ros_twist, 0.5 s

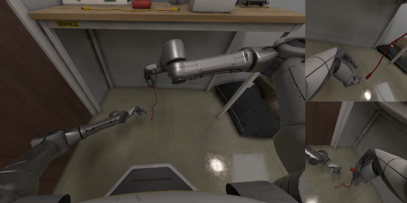R 576 -17 572, -1 3 -100, 83 56 0, 0, tips 18 42 122, 19 63 124, 7 48 70, -11 46 62. L 624 35 222, -17 -80 -57, -98 20 0, 16, tips 15 -28 134, 16 -73 135, 7 -47 80, -11 -44 71. Base. Head -3 48. Camera 133 -4 940, 67 -3 -75, -5 -100 0

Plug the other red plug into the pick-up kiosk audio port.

right_twist: {linear: {x: 0.000, y: 0.000, z: 0.000}, angular: {x: 0.00, y: 0.00, z: 0.00}}
right_gripper: {position: 0.000}
right_thumb: {thumb_x: 0.000, thumb_y: 0.000, thumb_z: 0.000}
right_index: {index_x: 0.000, index_y: 0.000, index_z: 0.000}
right_middle: {middle_x: 0.000, middle_y: 0.000, middle_z: 0.000}
right_ring: {ring_x: 0.000, ring_y: 0.000, ring_z: 0.000}
left_twist: {linear: {x: 0.000, y: 0.000, z: 0.000}, angular: {x: 0.00, y: 0.00, z: 0.00}}
left_gripper: {position: 0.016}
left_thumb: {thumb_x: 0.000, thumb_y: 0.000, thumb_z: 0.000}
left_index: {index_x: 0.000, index_y: 0.000, index_z: 0.000}
left_middle: {middle_x: 0.000, middle_y: 0.000, middle_z: 0.000}
left_ring: {ring_x: 0.000, ring_y: 0.000, ring_z: 0.000}
cmd_vel: {linear: {x: 0.000, y: 0.000}, angular: {z: 0.000}}
head: {pan: 0.00, tilt: 0.00}
